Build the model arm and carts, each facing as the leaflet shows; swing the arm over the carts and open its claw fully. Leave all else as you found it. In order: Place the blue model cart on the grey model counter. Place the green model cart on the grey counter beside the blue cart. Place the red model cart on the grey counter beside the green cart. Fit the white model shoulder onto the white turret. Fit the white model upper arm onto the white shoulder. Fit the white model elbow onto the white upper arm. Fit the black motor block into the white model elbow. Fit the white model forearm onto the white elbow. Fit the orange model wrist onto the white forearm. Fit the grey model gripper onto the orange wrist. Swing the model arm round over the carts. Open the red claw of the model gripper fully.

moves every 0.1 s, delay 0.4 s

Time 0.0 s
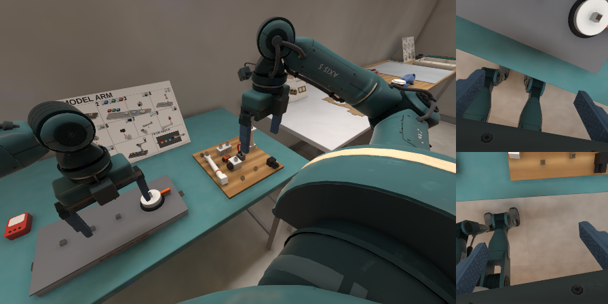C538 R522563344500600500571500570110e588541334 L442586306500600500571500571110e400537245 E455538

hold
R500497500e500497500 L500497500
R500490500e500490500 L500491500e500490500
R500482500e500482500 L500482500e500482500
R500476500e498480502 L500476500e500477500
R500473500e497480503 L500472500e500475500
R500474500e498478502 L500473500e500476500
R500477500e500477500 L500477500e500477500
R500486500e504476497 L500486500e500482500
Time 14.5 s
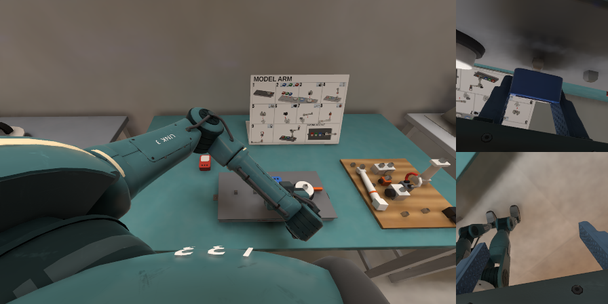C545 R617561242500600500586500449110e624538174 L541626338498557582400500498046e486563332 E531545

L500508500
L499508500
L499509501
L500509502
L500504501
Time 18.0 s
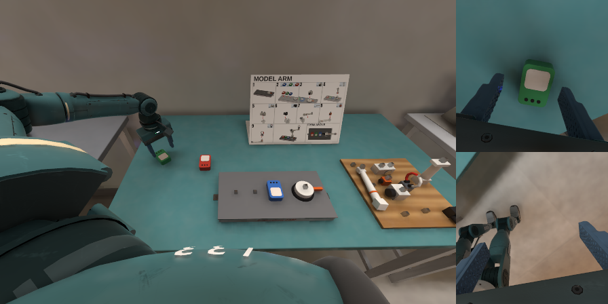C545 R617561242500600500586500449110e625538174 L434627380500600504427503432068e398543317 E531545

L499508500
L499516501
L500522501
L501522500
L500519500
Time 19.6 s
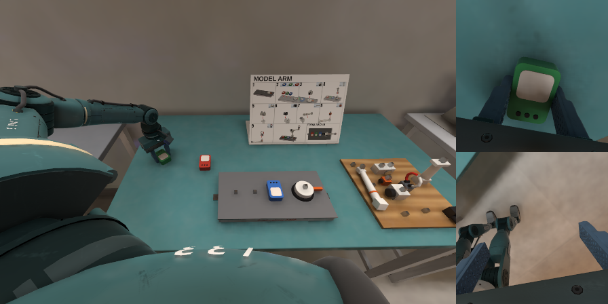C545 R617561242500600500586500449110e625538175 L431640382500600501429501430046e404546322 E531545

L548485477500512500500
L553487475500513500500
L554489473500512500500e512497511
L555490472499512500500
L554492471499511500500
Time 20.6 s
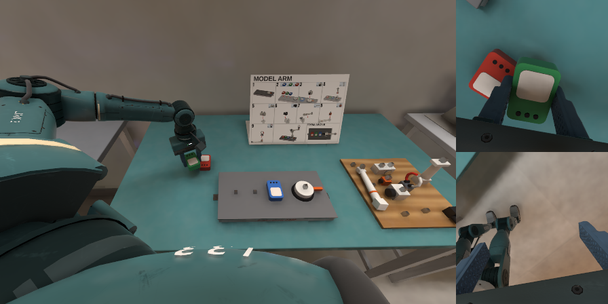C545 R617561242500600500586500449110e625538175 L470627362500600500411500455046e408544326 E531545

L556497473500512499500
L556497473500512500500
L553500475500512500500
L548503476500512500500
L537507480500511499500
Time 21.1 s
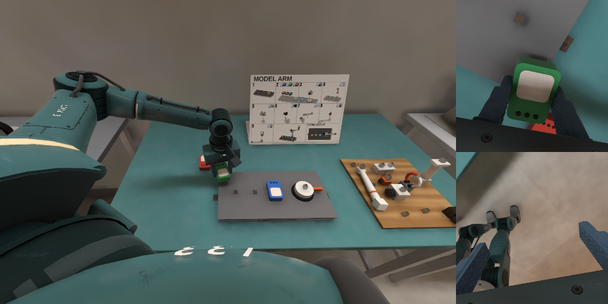C545 R617561242500600500586500449110e625538174 L499625348500600500403500475046e426545336 E531545

L525509486500508499500
L512507493
hold
L500500501500500500500
hold
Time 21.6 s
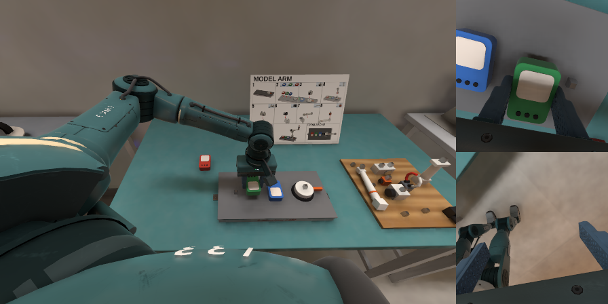C545 R617561242500600500586500449110e624538174 L523627336500600500400500496046e450549341 E531545

hold
L500501500
L499504500
L499506500
L499507500e501500500
L500508500
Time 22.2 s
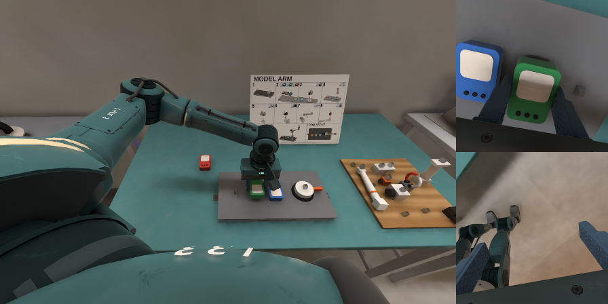C545 R617561242500600500586500449110e624538174 L525628335500600500400500498046e453550341 E531545

L500507500
L500507501
L500505501
L500503501
L500502501500500500497
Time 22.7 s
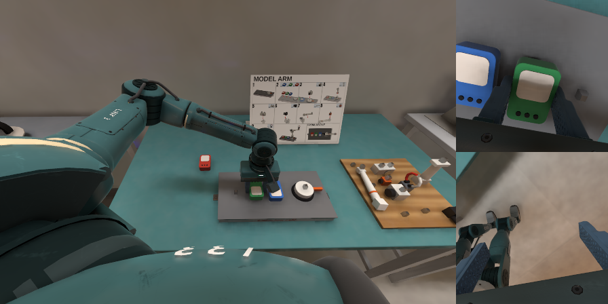C545 R617561242500600500586500449110e625538174 L525631335500600500400500498046e454551341 E531545

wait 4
L500501501500500500510
L500499501
L500493501
L499485501
L491478507
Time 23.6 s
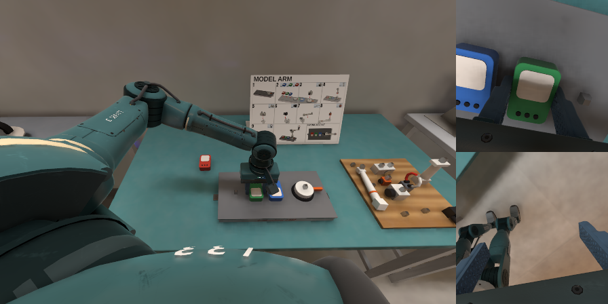C545 R617561242500600500586500449110e625538174 L525633335500600500400500498046e454552341 E531545

L480476516
L468482528
L459489535500500500512
L455495537e459491493
L455499536e465492492
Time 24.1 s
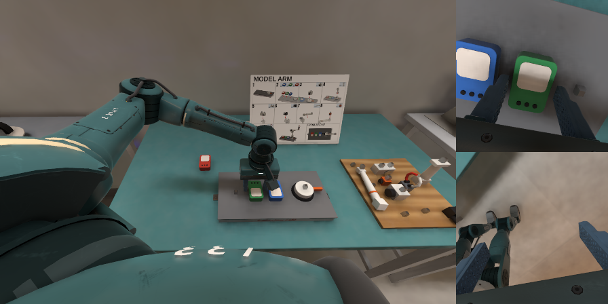C545 R617561242500600500586500449110e624538174 L523627337500600500400500498056e452549341 E531545

L454501537500499500500
L453503537
L454507537
L458511534
L466515528
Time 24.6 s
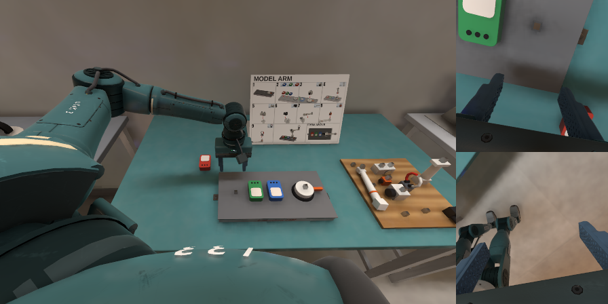C545 R617561242500600500586500449110e625538174 L503622353501600500400501498068e433544339 E531545

L477516520
L489511510
L496504503
hold
hold
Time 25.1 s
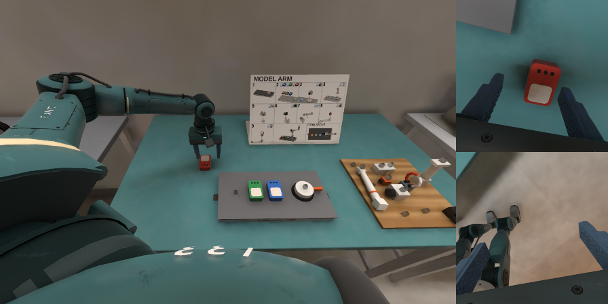C545 R617561242500600500586500449110e625538174 L481626371501600500400501497068e420545334 E531545

L500508501500499501500
L500516501e507504503
L500521501e506504502
L500520501
L499517500
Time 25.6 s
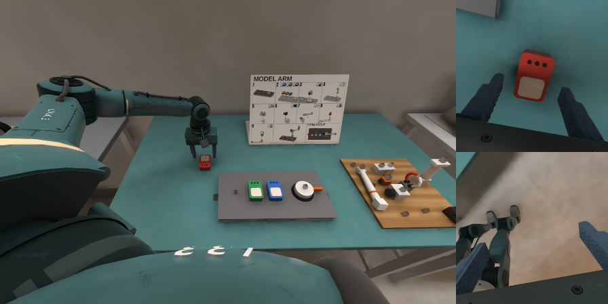C545 R617561242500600500586500449110e625538174 L478629374501600500400501497068e420546333 E531545

L500513499500500500476
L500507499
hold
hold
hold
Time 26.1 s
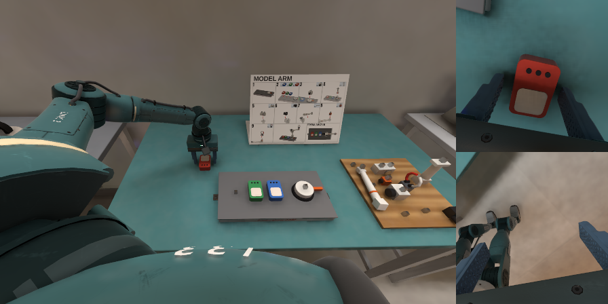C545 R617560242500600500586500449110e625538175 L477638374500600500400500496067e423549335 E531545

hold
L500499500
L499492500
L500483499501497500500
L503479496501485500500
L507479492500472500500
L510481487499462499500
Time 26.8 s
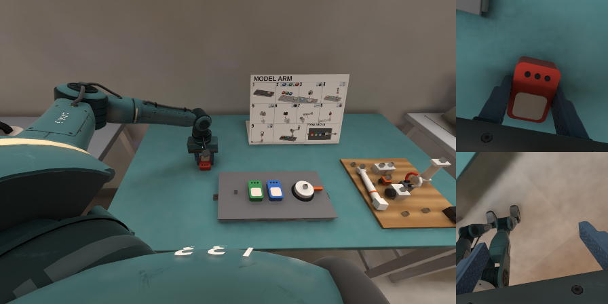C545 R617561242500600500586500449110e625538175 L477640374500600500400500496046e424550335 E531545

L513485483500459500500e499494500
L515487481500457500500e501493501
L516488481500457500500e503495502
L515490480499457500500e503497502
L515492480500457500500
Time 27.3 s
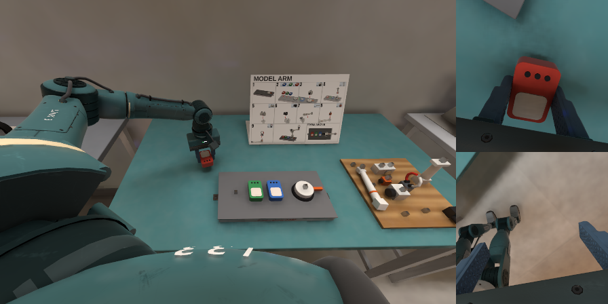C545 R617561242500600500586500449110e625538175 L480630371500600500407500462046e420547334 E531545

L516494480500457500500
L516495479500457500500
L517496479499457500500
L517497479499457500500
L517499479500457500500e510502504
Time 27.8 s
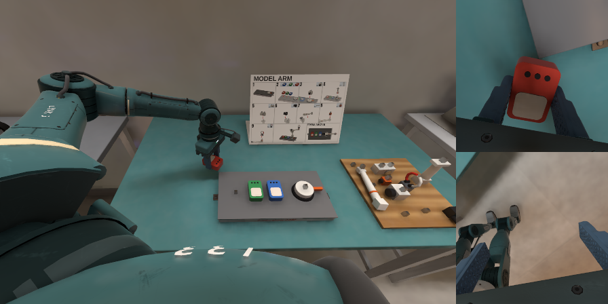C545 R617560242500600500586500449110e625538175 L488624361500600501460500408046e421545334 E531545

L516499479500457499500e511500504
L516500480500457499500
L515501481500457500500
L515502481499457500500
L515503482500457500500
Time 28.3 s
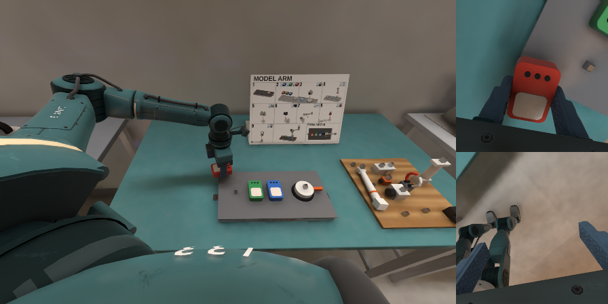C545 R617561242500600500586500449110e625538174 L496623350499600500534500406046e426546336 E531545

L514505483500459500500
L512507486500463500500e513505503
L508508490500471500500e510504502
L504508494500479500500
L501506497500489499500
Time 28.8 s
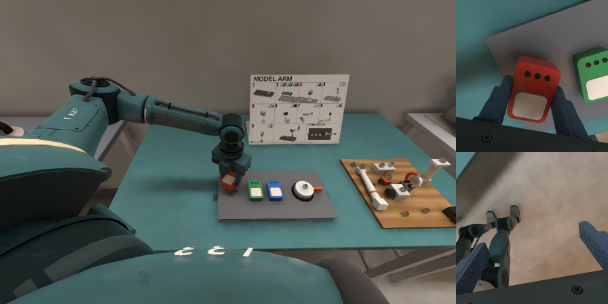C545 R617561242500600500586500449110e625538174 L504624340500600500590500457046e432549338 E531545

L500502500500496499500
hold
hold
L500502500
L500504499
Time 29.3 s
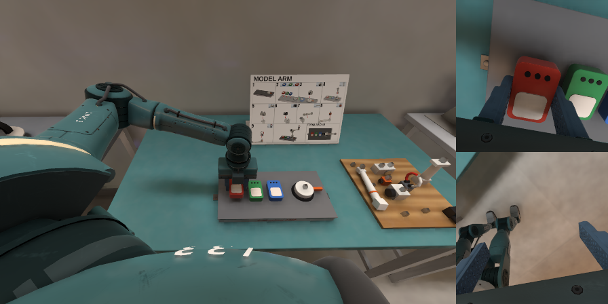C545 R617561242500600500586500449110e625538174 L508627335500600500600500502046e436552339 E531545

L500506499
L500507499
L500508499
L500508499
L500507500
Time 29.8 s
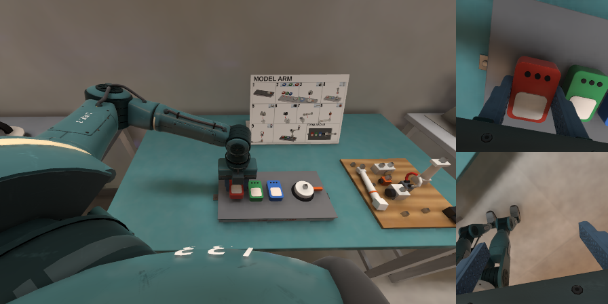C545 R617561242500600500586500449110e625538174 L508628335500600500600500502046e436552338 E531545

L501506500
hold
hold
hold
L501501500500500500509
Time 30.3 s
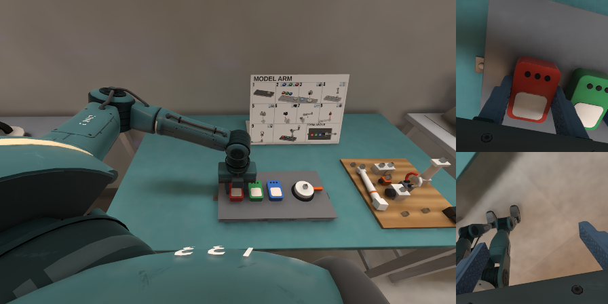C545 R617561242500600500586500449110e625538174 L508632335500600500600500502046e436554338 E531545

L501499500
L501493500
L499484500
L491472502
L481463504
L467460505
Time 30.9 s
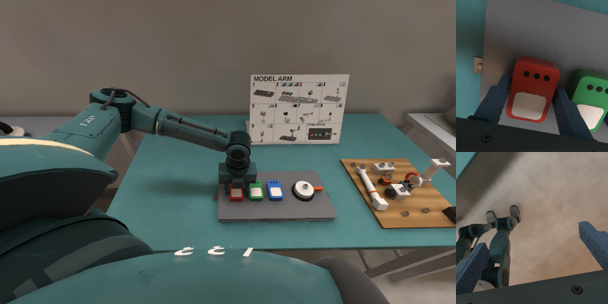C545 R617561242500600500586500449110e625538174 L508632335500600500600500502055e437554338 E531545

L458460505
L452459505
L451460505
L452462507
L452463508
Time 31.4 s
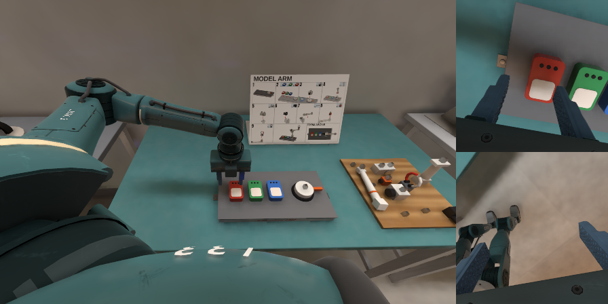C545 R617561242500600500586500449110e624538174 L501618336500600500600500502055e427548336 E531545

L449464510
L447466511
L450467511
L453468509
L459475508
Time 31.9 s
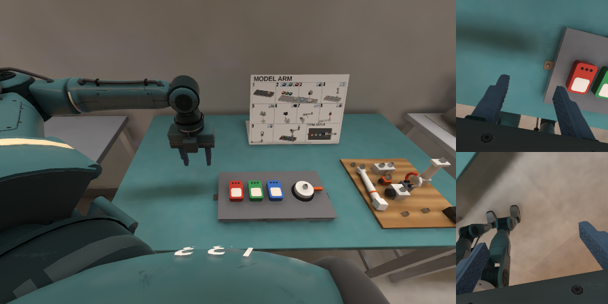C545 R617561242500600500586500449110e625538174 L476597339501600500600499502055e403540322 E531545

L467484507
L481493504
hold
L500500500
hold
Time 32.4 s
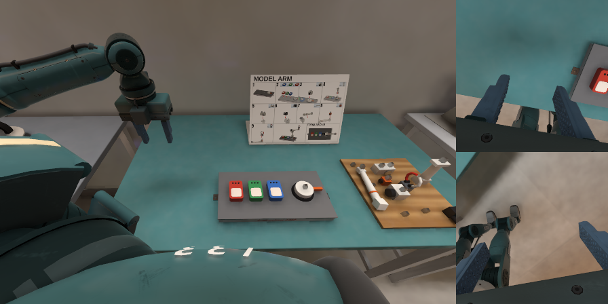C545 R617561242500600500586500449110e625538174 L451581344501600500600499502055e388538304 E531545

hold
B500498502
B501495505
B502491508
B503487511
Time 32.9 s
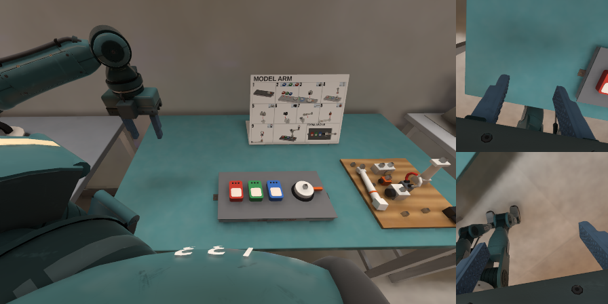C545 R617561242500600500586500449110e625538174 L446579345500600500600500502055e386538301 E531545

B503483515
B504479518
B505476521
B505474524
B506471526
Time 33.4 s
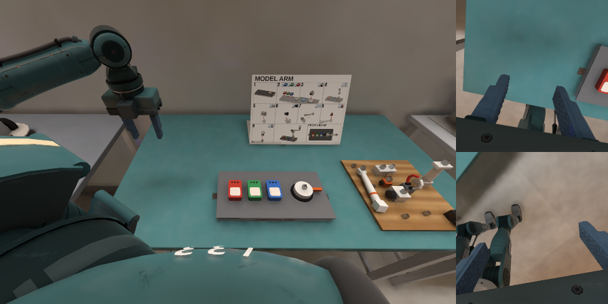C545 R617561242500600500586500449110e624538174 L446579345500600500600500502055e386538302 E531545

B506469528
L500500500 B507466530
B508465532
B508463533
B508462535
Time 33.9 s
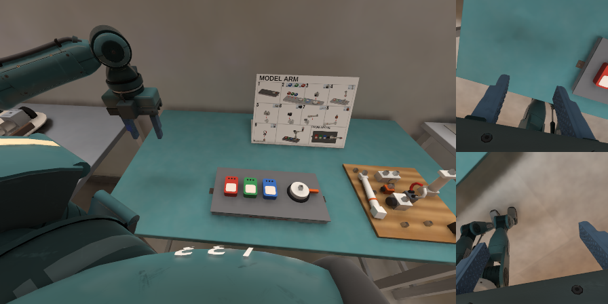C545 R618560242500600500586500449110e623538174 L446579345500600500600500502055e386538303 E531545

B508460535
B509459536
B509459536
B509460536
B508461536
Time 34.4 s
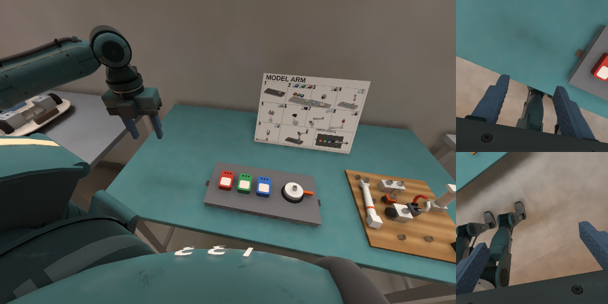C545 R617561242500600500586500449110e622538174 L446579345500600500600500502055e386538303 E531545

B508462535
B508463534
B508465532
B507467529
B506469527
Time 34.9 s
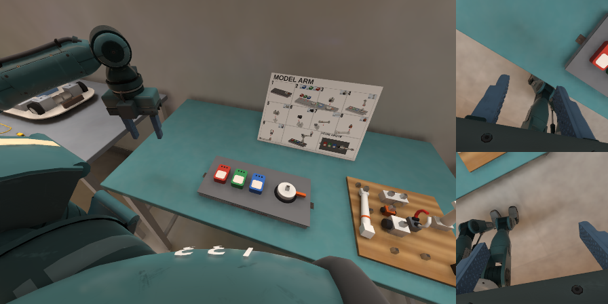C545 R617561242500600500586500449110e622538174 L446579345500600500600500502055e386538303 E531545

B506471526
B505474524
B505477521
B504481517
B503484514
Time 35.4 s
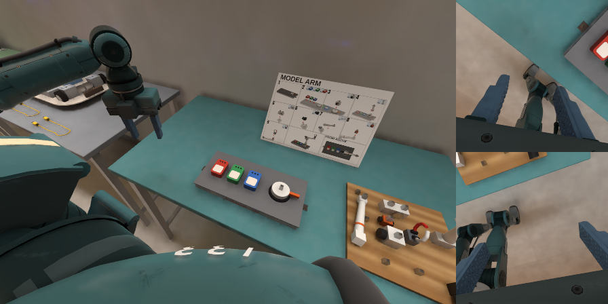C545 R617561242500600500586500449110e623538174 L446579345500600500600500502055e386538303 E531545

B502488510
B501492507
B501496504
hold
hold
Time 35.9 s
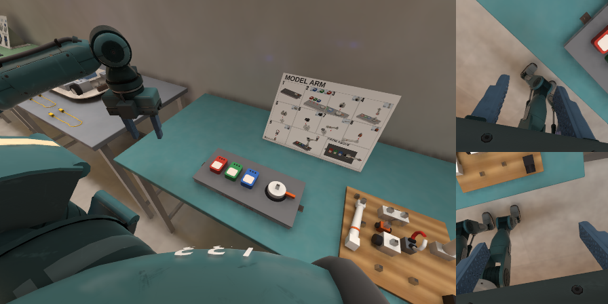C545 R617561242500600500586500449110e624538174 L446579345500600500600500502055e386538302 E531545

hold
hold
E498500
E481500
E452500
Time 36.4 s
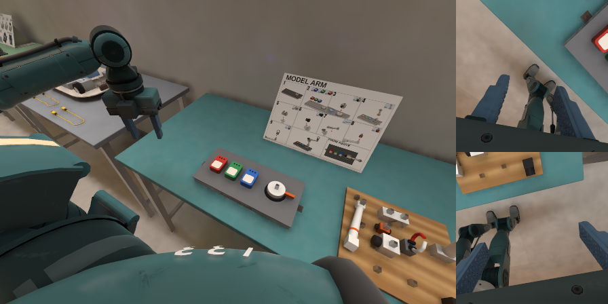C545 R617561242500600500586500449110e625538174 L446579345500600500600500502055e387538301 E531545

E418500
E391500
E380500
E388500
E414500
hold
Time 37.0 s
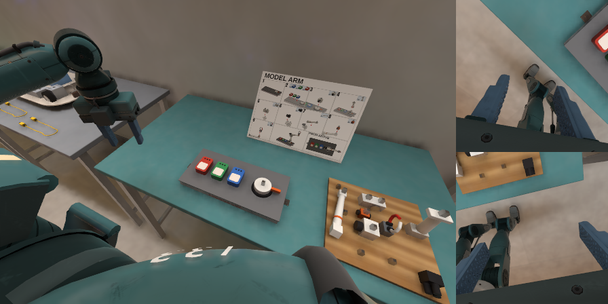C545 R615561259500600500593500463110e632538194 L430579335500600500599500517055e377538283 E522545

hold
hold
hold
hold
hold
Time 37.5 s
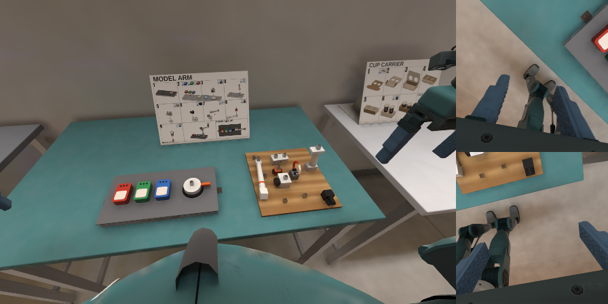C545 R586561312500600500599500514110e633538263 L388579285500600500577500564055e368538214 E492545

hold
R498499502500508500460e500503504
R495500504500518500460e498502509 Le500499500
R490507509500529500460e496505514 Le500501500
R486514513500536500461e495510519
R483521516500541500500 Le500501501
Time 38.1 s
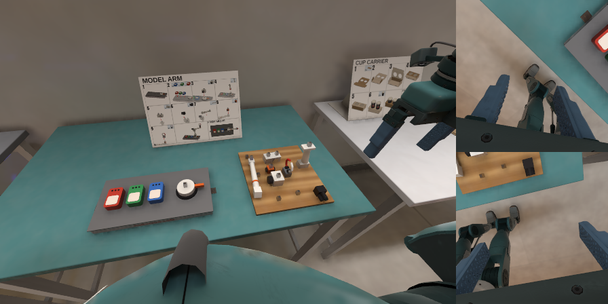C545 R583561314500600500599500516110e632538267 L386579282500600500575500566055e369538210 E490545

R482525517500544500500e491516521
R481529517500544500500e490517520
R480532518500545500500e490516519
R479531520501545500500e489511519
R479531520501545500500e488514519
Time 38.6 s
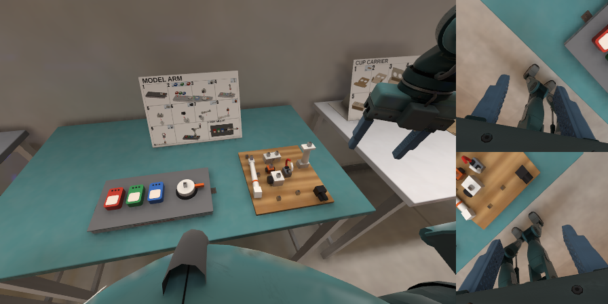C545 R577567320500600499591500458068e630542275 L386579282500600500575500566055e369539210 E490545

R479532520501544500500e486518519
R480534520500544500500e485519518
R480534520500544500500
R479535520501545500500
R479534520501545500500
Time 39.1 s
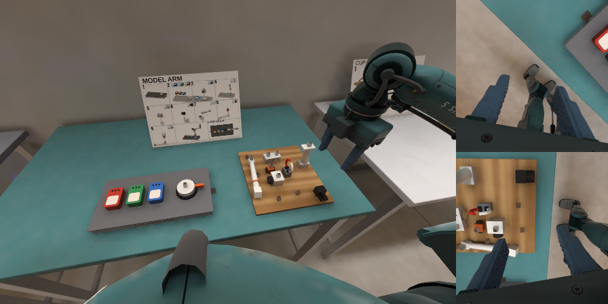C545 R566583329500600500533500405060e624550285 L386579282500600500575500566055e369539210 E490545

R480533520501544500500
R480533520501544500500
R480534519501545500500
R482533517501544500500
R484530514501542501500
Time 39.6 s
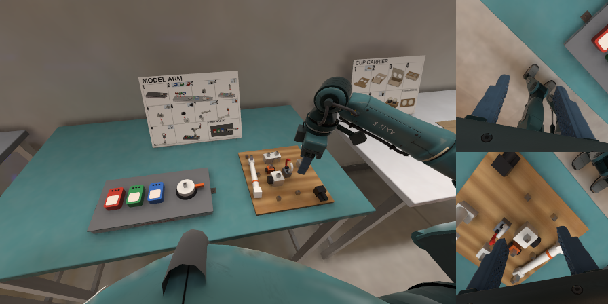C545 R555601340500600499455499411060e614561294 L386579282500600500575500566055e369539210 E490545

R488524510501535500500
R492517507500526500500
R496509504500514500500
hold
hold
